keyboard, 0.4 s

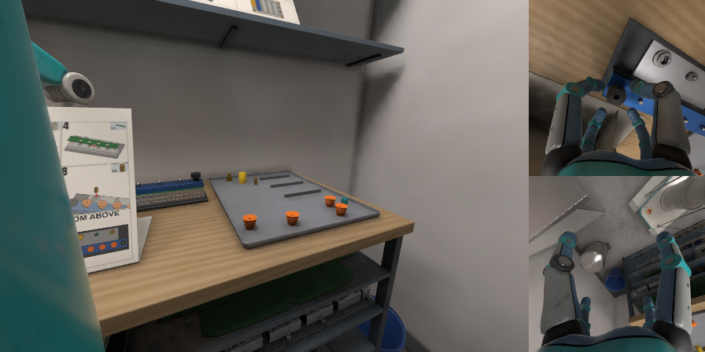R 400 74 7, 0 100 0, -64 0 77, 126, tips 0 -73 123, 72 0 123, 0 72 123, -72 0 123. L -445 140 494, 0 100 1, -9 -1 100, 50, tips 0 31 123, 31 0 123, 0 -31 123, -31 0 123. Base. Head 50 15. Camera 1117, 0 26 97, 100 0 0

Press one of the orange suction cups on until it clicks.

L> d44 r32 w25 q9 x1
